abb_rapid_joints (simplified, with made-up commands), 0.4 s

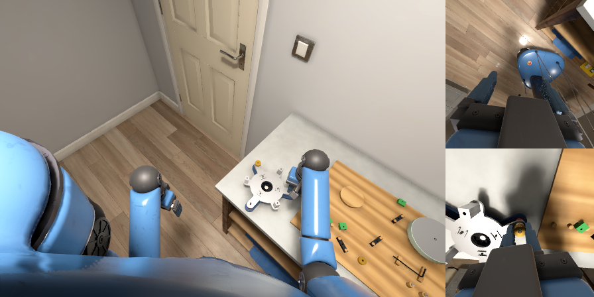R joints -10 10 95 0 -105 18, 491 -143 59, 0 0 -100, -14 -99 0, 25. L joints 21 -23 137 0 -114 -21, 263 287 110, 0 0 -100, 0 -100 0, 94. Torso joints 783. Base. Camera 97 23 836, 53 17 -83, 31 -95 0
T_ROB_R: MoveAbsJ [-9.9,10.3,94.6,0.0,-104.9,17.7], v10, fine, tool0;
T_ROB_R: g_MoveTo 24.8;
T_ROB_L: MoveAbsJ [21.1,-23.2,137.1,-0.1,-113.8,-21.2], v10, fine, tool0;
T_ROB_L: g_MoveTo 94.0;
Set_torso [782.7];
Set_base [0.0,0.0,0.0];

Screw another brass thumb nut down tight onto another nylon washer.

T_ROB_R: MoveAbsJ [-9.9,10.5,94.3,-0.1,-104.9,71.8], v10, fine, tool0;
T_ROB_R: g_MoveTo 0.0;
T_ROB_L: MoveAbsJ [21.0,-23.1,137.0,-0.1,-113.8,-21.0], v10, fine, tool0;
Set_base [0.2,0.1,0.0];
